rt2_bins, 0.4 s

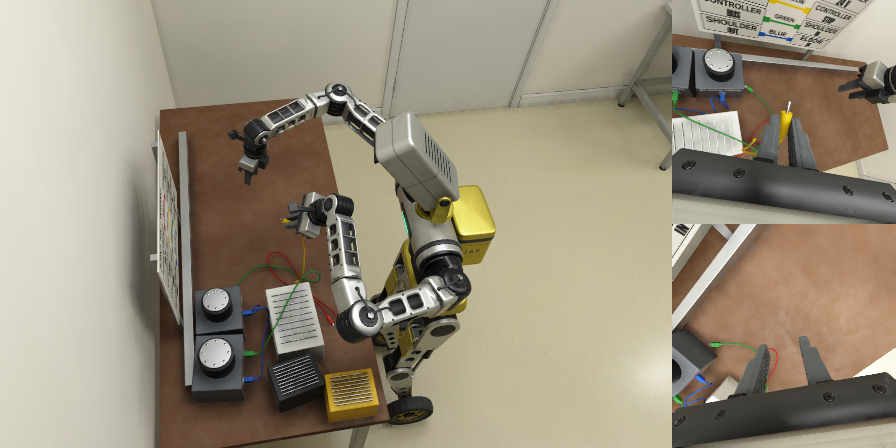R 524 -326 286, 14 -6 -99, -50 -87 -2, 37. L 429 -35 419, 54 -40 -74, -31 -91 26, 12. Base. Camera 508 894 1704, -13 -57 -81, -99 16 5

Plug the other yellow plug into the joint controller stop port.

0 113 146 116 162 145 111 169 128 128 138 128 128 128 255 128 128 128
